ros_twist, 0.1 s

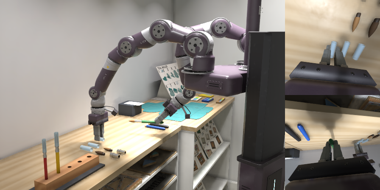R 392 94 942, 54 45 -71, -64 77 0, 12. L 481 400 895, -1 -1 -100, -34 94 0, 17. Base. Camera -740 1174 1396, 74 -64 -20, -65 -76 0

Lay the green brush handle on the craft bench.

right_twist: {linear: {x: 0.000, y: 0.000, z: 0.000}, angular: {x: 0.00, y: 0.00, z: 0.00}}
right_gripper: {position: 0.000}
left_twist: {linear: {x: -0.001, y: 0.000, z: -0.044}, angular: {x: 0.00, y: 0.00, z: 0.00}}
left_gripper: {position: 0.013}
cmd_vel: {linear: {x: 0.000, y: 0.000}, angular: {z: 0.00}}
